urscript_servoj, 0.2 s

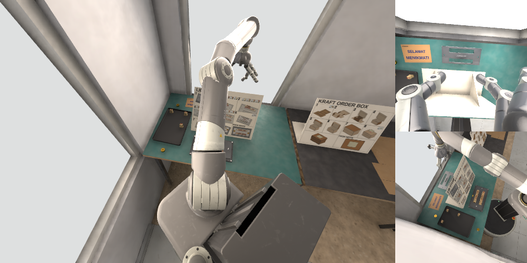R joints 43 60 -50 42 9 105 36, 441 -643 279, 3 -5 -100, -79 -61 0, 69, tips 0 -47 176, 30 125 157, 0 45 178, -30 125 157. Torso joints 769. Base. Head -42 54. Camera -6 106 828, 43 -40 -81, -68 -74 0
servoj([0.7489, 1.0485, -0.8698, 0.7277, 0.1643, 1.8335, 0.6286])
rq_move(139)
set_thumb([0.000, -0.047, 0.176])
set_index([0.030, 0.125, 0.157])
set_middle([0.000, 0.045, 0.178])
set_ring([-0.030, 0.125, 0.157])
set_torso([0.769])
set_base([0.000, 0.000, 0.0000])
set_head([-0.7411, 0.9438])

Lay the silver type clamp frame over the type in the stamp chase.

servoj([0.7172, 1.0588, -0.8569, 0.8261, 0.2263, 1.7062, 0.6593])
rq_move(138)
set_index([0.030, 0.124, 0.157])
set_middle([0.000, 0.046, 0.178])
set_base([0.000, 0.000, 0.0005])
